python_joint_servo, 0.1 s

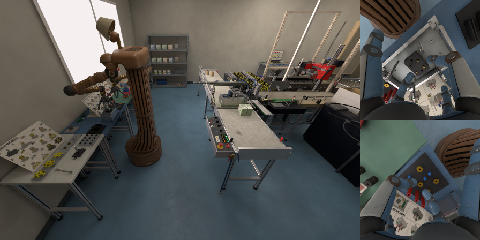R joints 95 61 -122 132 48 -89 -47, 391 -353 152, 0 0 -100, -5 100 0, 26, tips 0 -23 178, 146 0 158, 0 22 177, -146 0 158. L joints 23 74 -121 122 61 -79 26, 397 9 146, -1 8 -100, -13 99 8, 56, tips 0 37 178, 121 0 175, 0 -39 178, -116 0 177. Torso joints 548. Base. Camera -601 1650 1101, -1 -82 -58, -100 1 0
right.servo_j([1.667, 1.069, -2.131, 2.312, 0.834, -1.554, -0.826])
right.gripper.move(0.026)
right.move_thumb(0.000, -0.023, 0.178)
right.move_index(0.146, 0.000, 0.158)
right.move_middle(0.000, 0.022, 0.177)
right.move_ring(-0.146, 0.000, 0.158)
left.servo_j([0.396, 1.288, -2.110, 2.131, 1.056, -1.375, 0.447])
left.gripper.move(0.056)
left.move_thumb(0.000, 0.037, 0.178)
left.move_index(0.121, 0.000, 0.175)
left.move_middle(0.000, -0.039, 0.178)
left.move_ring(-0.116, 0.000, 0.177)
torso.move(0.548)
base.move(0.000, 0.000, 0.000)

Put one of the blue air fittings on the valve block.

right.servo_j([1.663, 1.057, -2.194, 2.306, 0.786, -1.525, -0.532])
right.gripper.move(0.022)
right.move_thumb(0.000, -0.020, 0.178)
right.move_middle(0.000, 0.018, 0.177)
left.servo_j([0.490, 1.354, -2.148, 2.218, 1.057, -1.341, 0.339])
left.gripper.move(0.059)
left.move_thumb(0.000, 0.039, 0.179)
left.move_index(0.137, 0.000, 0.165)
left.move_ring(-0.136, 0.000, 0.165)
